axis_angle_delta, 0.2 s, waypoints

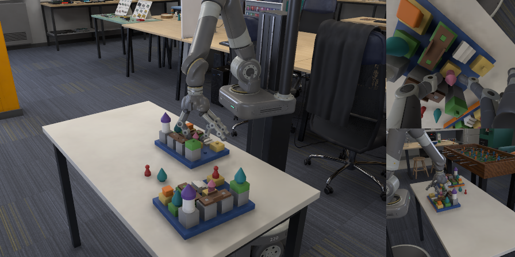R 402 233 77, 3 12 -99, -77 64 5, 36, tips 0 -31 176, 30 124 157, 0 28 178, -30 124 157. Base. Camera 854 1399 684, -32 -85 -42, -94 35 0

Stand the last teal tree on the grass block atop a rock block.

position: 0.0 0.1 1.8; rotation: -0.36 0.60 -0.72 0.1; gripper: 3.6; thumb: 0.0 -0.1 0.0; index: 0.0 0.0 0.0; middle: 0.0 -0.1 0.0; ring: 0.0 0.0 0.0
base: 0.0 0.0 0.0
